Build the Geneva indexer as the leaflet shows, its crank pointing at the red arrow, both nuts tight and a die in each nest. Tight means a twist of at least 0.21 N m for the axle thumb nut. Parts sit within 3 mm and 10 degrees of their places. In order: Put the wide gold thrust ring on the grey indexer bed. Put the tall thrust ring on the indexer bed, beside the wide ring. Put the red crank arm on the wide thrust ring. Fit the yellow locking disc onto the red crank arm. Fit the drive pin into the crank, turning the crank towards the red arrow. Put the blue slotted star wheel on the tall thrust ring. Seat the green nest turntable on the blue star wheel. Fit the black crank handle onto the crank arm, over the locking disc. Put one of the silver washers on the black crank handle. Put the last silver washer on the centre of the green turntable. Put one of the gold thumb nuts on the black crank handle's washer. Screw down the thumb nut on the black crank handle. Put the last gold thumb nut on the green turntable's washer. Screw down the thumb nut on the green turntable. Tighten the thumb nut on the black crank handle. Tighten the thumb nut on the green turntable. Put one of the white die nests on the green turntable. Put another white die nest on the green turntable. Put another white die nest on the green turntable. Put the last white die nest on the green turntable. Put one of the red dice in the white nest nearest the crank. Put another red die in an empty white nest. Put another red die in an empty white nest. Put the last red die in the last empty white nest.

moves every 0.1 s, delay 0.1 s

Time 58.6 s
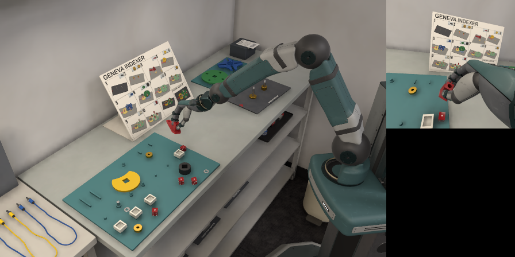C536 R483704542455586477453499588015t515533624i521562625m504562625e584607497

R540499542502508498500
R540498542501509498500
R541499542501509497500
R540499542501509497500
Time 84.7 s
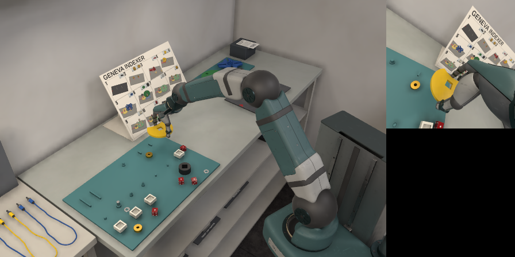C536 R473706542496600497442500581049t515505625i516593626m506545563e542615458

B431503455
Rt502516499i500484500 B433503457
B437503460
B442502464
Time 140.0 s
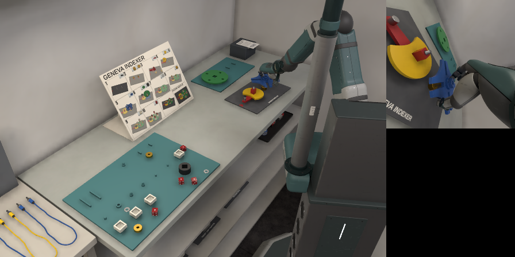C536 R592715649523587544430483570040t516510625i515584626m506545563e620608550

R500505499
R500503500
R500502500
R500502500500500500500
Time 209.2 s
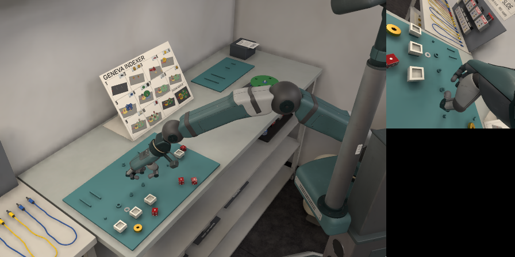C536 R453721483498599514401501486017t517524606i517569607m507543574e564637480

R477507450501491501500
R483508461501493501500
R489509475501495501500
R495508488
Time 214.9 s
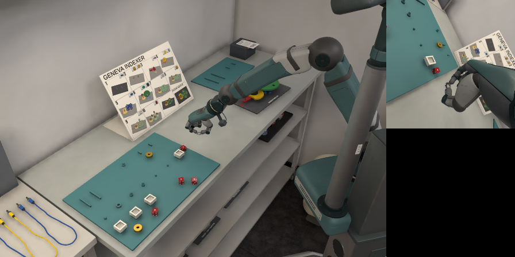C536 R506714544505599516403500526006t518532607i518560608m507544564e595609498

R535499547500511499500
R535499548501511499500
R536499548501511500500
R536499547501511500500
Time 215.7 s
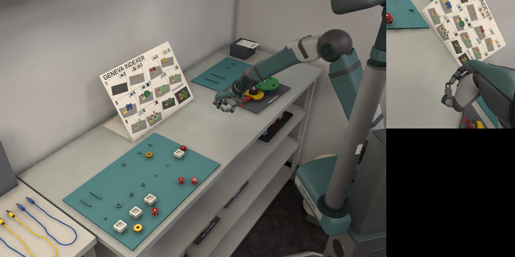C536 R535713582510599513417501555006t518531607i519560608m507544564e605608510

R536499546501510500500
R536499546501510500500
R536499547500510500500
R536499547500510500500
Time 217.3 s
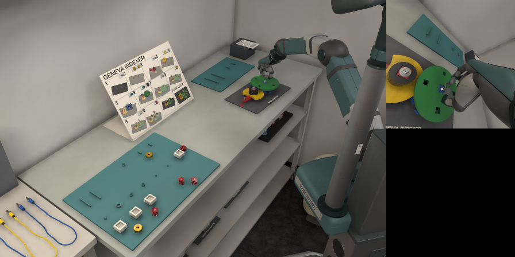C536 R590714653515599507454501589006t518531607i519560608m507544564e620631544

R501507501
hold
R500501500
hold
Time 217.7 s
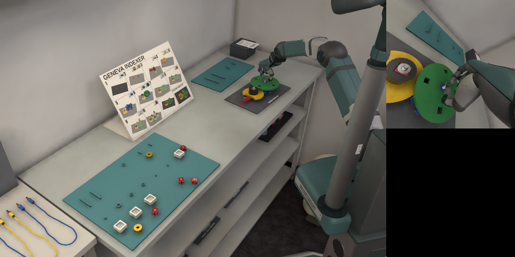C536 R590717654515599508454500589006t518531607i519560608m507544564e620633546

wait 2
R501501500499500500500
R501502500
R500504501
R500505500
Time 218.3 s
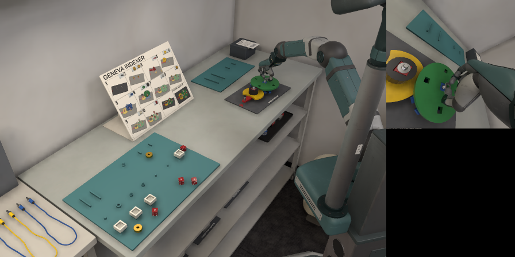C536 R591717654515599507454501589006t518531607i519560608m507544564e620634546

R500504500
hold
hold
hold
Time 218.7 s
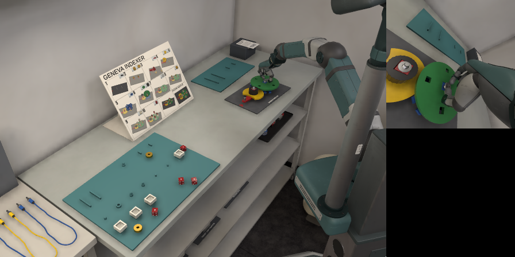C536 R590719654515599507454501589006t518531607i519560608m507544564e620634546

hold
R500504500
R500507500
R500506500
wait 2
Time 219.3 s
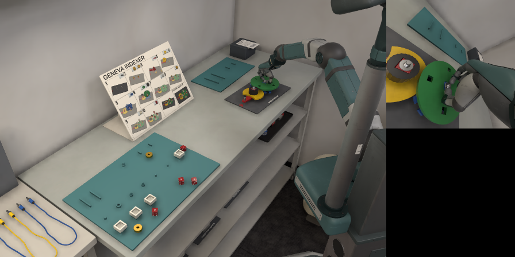C536 R590721654515599507454501589006t518531607i519560608m507544564e620635547

Ri500496499
Rt500501500i500499500
Rt500499500i500501500
Rt500496500i500503499
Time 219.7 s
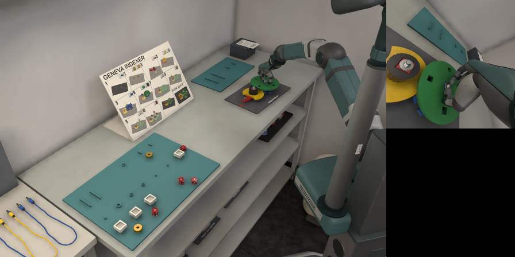C536 R590721654515599507454501589006t518531607i518560608m507544564e620635547

Rt500494500i500506500
Rt499494501i499508500m500499504
Rt499497499m500499507
Ri499503500m500499507
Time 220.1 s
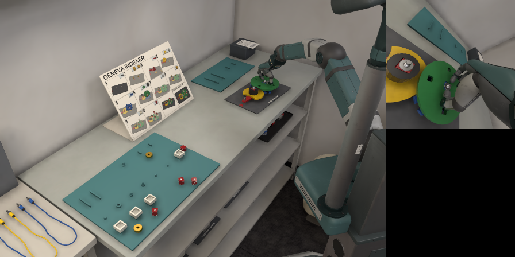C536 R590721654515599507454501589015t518525608i518567608m507544566e620635547

R500499500m499500505
R500492500m499500503
R501484500m500500502
R503475501500501500500
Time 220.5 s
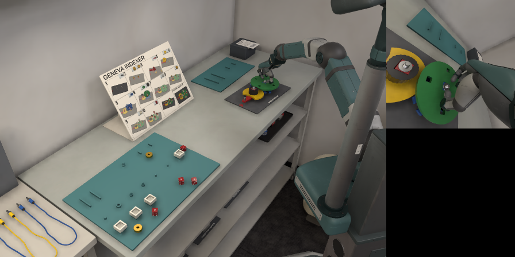C536 R590719654515599507454501589016t517525606i517568608m506543573e620635547

R506471502
R510477505500502500500
R513488507500502500500
R511496506500502500500
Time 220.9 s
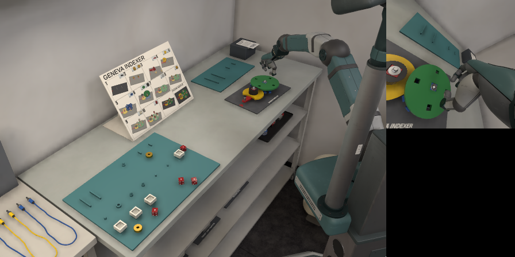C536 R594709655515599507456500590016t517525606i517568608m506543574e621631545

R507498504
hold
hold
hold
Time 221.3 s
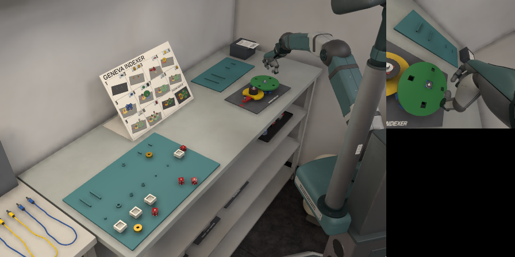C536 R596708657515599507457500590016t517525606i517568608m506543574e622632545

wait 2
Rt500500501i499501502
Rt501494509i498509511
Rt502482517i497522517
Rt499470516i499529513
Rt498470508i501523505
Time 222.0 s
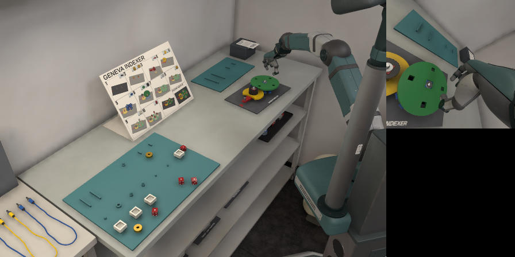C536 R596708657515599507457500590036t519513620i514585623m506543574e623632546

Rt498482500
Rt498491498i500506499
hold
Ri500502499
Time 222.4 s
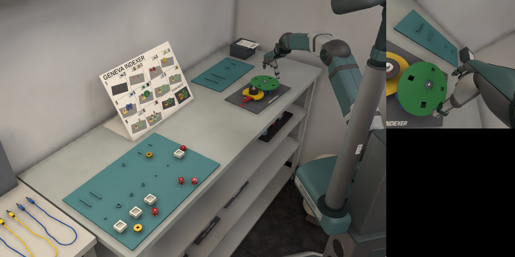C536 R596708657515599507457500590070t516489623i515604624m506543574e623632546

Rt500501500i500498500
R495501494t500512501i500487501
R485501486500498500500t500516501i500489500
R474501475500496500500t500515501i500491500
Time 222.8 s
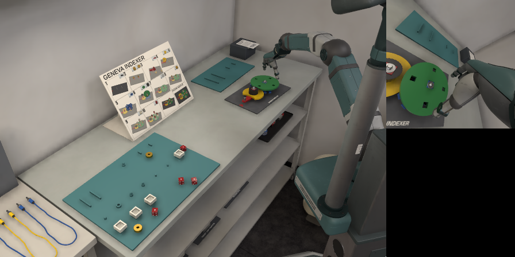C536 R595708655515599507457500590059t515495624i515594626m506543574e622631545

R464502467499494500500t500513500i500491499
R460503462499493501500t500513500i500489500
R458503461499493501500t500512500i500489500
R458503460499492501500t500503500i500498500
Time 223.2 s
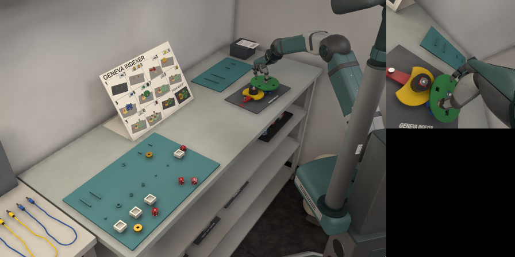C536 R580709641514599508449500586036t515512624i515582625m506543574e618624538

R457503460499492500500t500506500i500495500m500500498
R457503461499492501500t500498500i500498500m500500501
R457503461499492501500t500503500i500494500m500500499
R457503460499491501500t500499500i500499500m500500501
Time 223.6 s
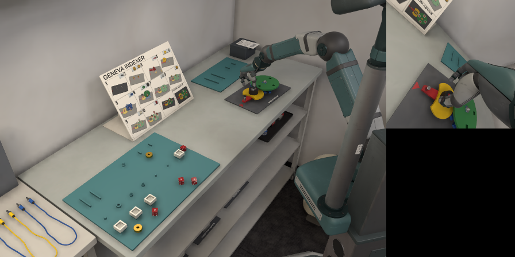C536 R562711625512599508439500579029t515516625i515577626m506543573e612619530

R457503460500491501500t500505499i500495499m500501500
R457503460499491501500t500501500i500501500m500500501
R457503460499491501500
R457503460499491500500
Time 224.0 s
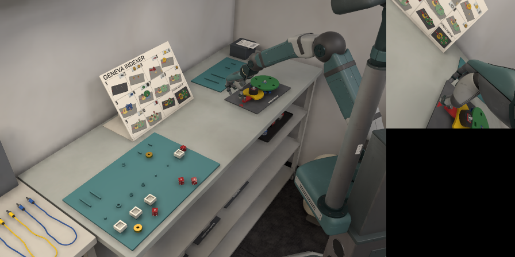C536 R544712609510599509429500571026t515518624i515574625m506543574e607616524

R457503460499491500500
R457503459499491501500
R457503459499491501500
R457503459499491501500
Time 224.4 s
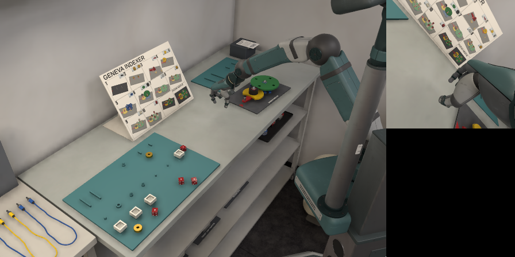C536 R527713592508599510420500561027t515517624i515576626m506543574e601615518

R457503460499491501500
R457503459499491501500
R457503459499491501500
R457503459500491500500
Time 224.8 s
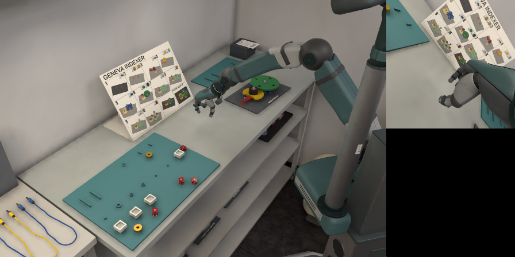C536 R509714576506599510413500550027t515517624i515576626m506543574e593617513

R457503459500491500500
R457503459499491501500
R458503459499492501500
R458503460499492501500
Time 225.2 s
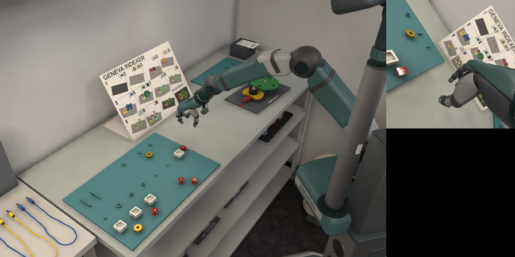C536 R491716560505599510407501538027t515517624i515576626m506543574e585621508

R458503459499492501500
R458503459499492501500
R458503459499492501500
R458503460499493501500
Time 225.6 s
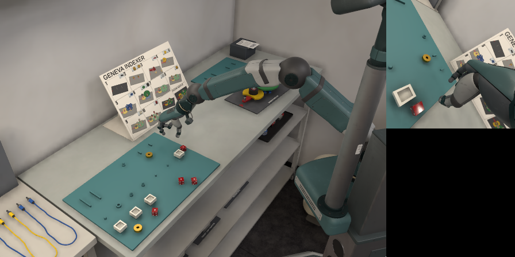C536 R473717543503600509404501527027t515517624i515576626m506543574e576628504

R458503460499493501500
R465505466500494501500
R476508476500496501500
R487508487
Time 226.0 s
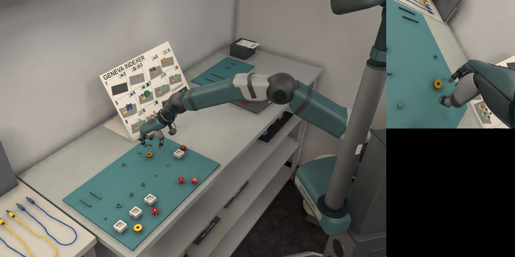C536 R457719528502600509402500518027t515517624i515576626m506543574e567638499

R495506494500499500500
R499504498
hold
hold
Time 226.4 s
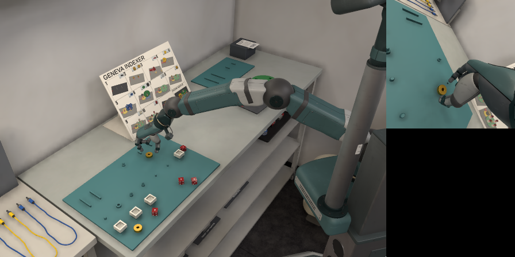C536 R455722526502600508401501516027t515517624i515576626m506543574e564642498

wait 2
R500505500
R500510499
R500513499
R500511500
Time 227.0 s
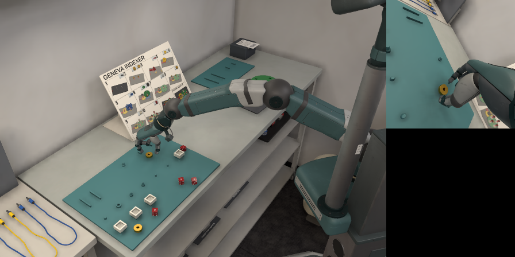C536 R455724526502600508401500516027t515517624i515576626m506543574e564643498

R500508500
R500504500
hold
hold
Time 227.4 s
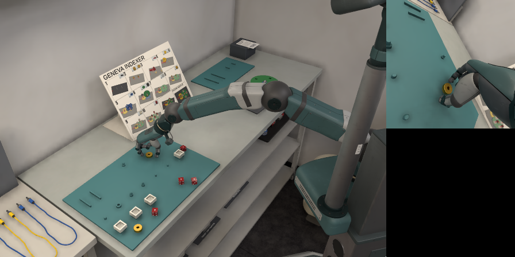C536 R455727526502600508401501516027t515517624i515576626m506543574e563645498

Rt500506500i500494500
Rt500512500i500488500
Rt500512500i500487500
Rt500505500i500497500
Rt500504498i501494498m500500499
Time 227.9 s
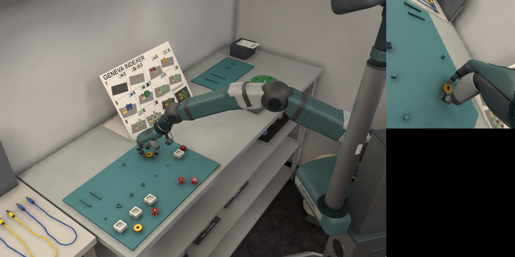C536 R455727526502600508401500516014t515526625i515567626m507543574e563645498

Rt501510497i502489496m500500497
Rt501515496i502484495
Rm500500497
Rm500500497
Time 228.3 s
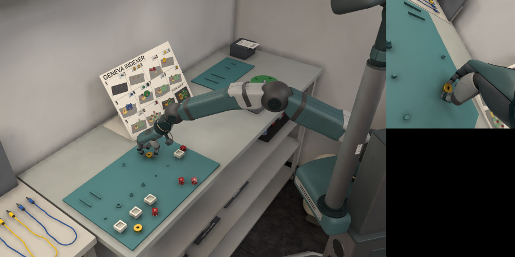C536 R455727526502600508401501516012t515527624i516565625m507543572e563645498

Rt502515496m500500497
Rm500500497
R501499500
R502494501m500500497
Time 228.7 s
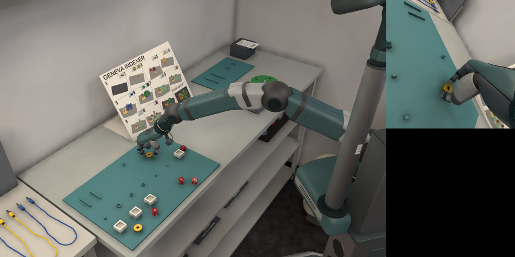C536 R455727526502600508401501516012t515527624i515564625m507543569e563645498

R505488505500501500500
R519488518500504500500m500500497
R534491532500506500500
R542492538500508500500
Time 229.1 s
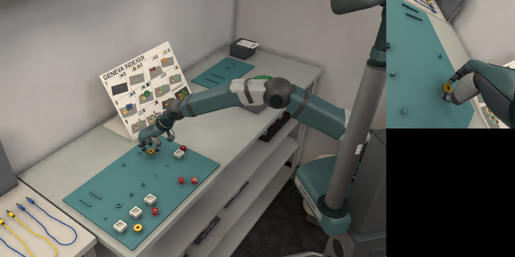C536 R458724529502600508402501518012t515528624i515565625m507543565e566641499

R542492539500508500500m500501499
R542493540500508500500
R542493541500509499500
R543493541499509499500
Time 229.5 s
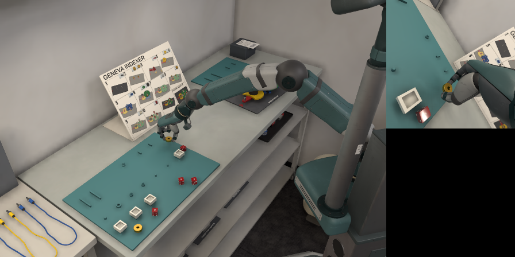C536 R476721545502600508405500530012t515528624i515565625m507544563e576629504

R543493541500509499500
R543493540500509499500
R542493540500509499500
R543493541500510500500
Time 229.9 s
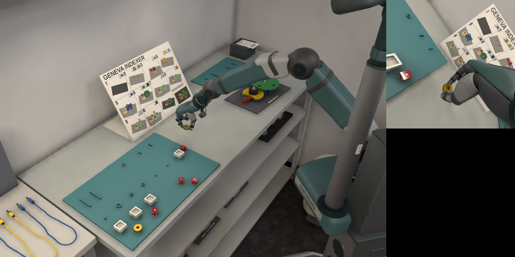C536 R493718561504600507409500542012t515528624i515565625m507544563e585621509

R543493541500510500500
R543493541500510499500
R542493541500510499500
R543494541500510499500
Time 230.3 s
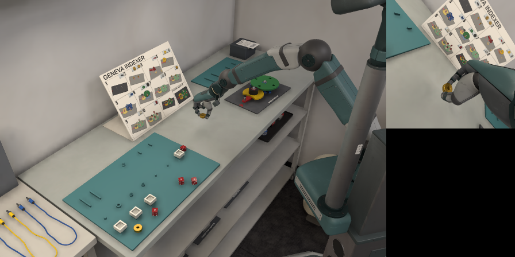C536 R511715578505600507416500555012t515528624i515565625m507544563e593617513

R543493541500510500500
R544493541500510500500
R544493541500510500500
R544493541500510500500
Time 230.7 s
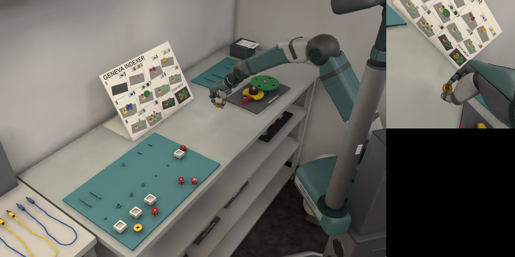C536 R529713594506600505426501567012t515528624i515565625m507544563e601615518

R544493541500510500500
R544493541500510499500
R543493540500510499500
R543493540500510500500
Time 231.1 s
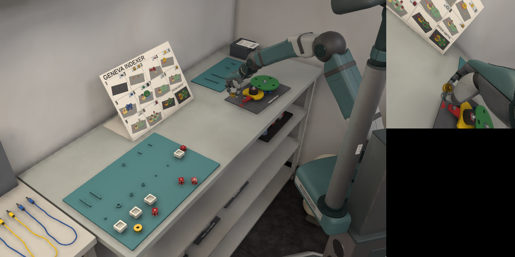C536 R547710611507600504436501577012t515528624i515565625m507544563e607615523

R544493540500510500500
R544493540501509500500
R541496537501508500500
R529504525500506500500
